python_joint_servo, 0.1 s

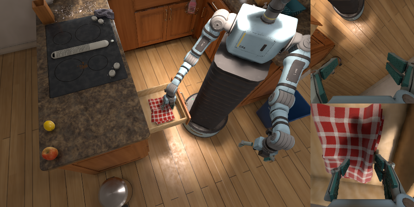R joints 10 16 66 17 -67 -52, 381 -327 760, 17 0 -99, -70 70 -12, 68. L joints 66 0 46 0 -112 0, 552 212 1078, 0 0 -100, 0 100 0, 120. Torso joints 472. Camera 923 -159 1970, -39 -20 -90, -45 89 0
right.servo_j([0.176, 0.279, 1.149, 0.301, -1.168, -0.911])
right.gripper.move(0.068)
left.servo_j([1.152, 0.000, 0.795, -0.001, -1.947, -0.001])
left.gripper.move(0.120)
torso.move(0.472)

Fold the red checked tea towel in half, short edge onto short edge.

right.servo_j([0.180, 0.277, 1.146, 0.295, -1.171, -0.912])
